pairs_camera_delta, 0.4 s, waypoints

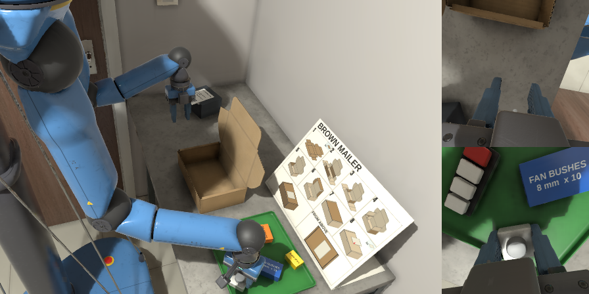R 55 358 971, -5 68 73, 87 38 -31, 44. L -145 -109 1271, -6 79 62, -92 19 -34, 40. Base. Camera 1726, 9 -74 -66

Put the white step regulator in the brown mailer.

R: position x=+2 y=-49 z=-29 rotation rx=-0.3 ry=+1.9 rz=+1.5 grip=-10 | L: position x=+0 y=+0 z=+0 | base forward=+0 left=+0 turn_left=+0.0
